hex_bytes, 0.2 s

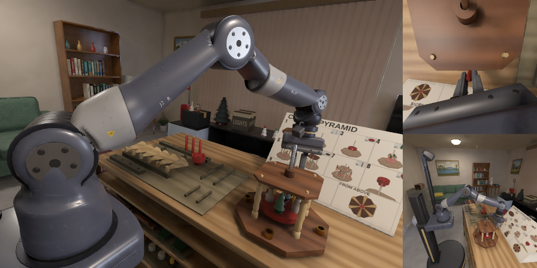R 317 283 569, -5 99 -13, -93 0 37, 13. Base. Camera 1287, 2 30 95, 100 -7 0

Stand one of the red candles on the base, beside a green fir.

7F2801824800800800EA9800800800
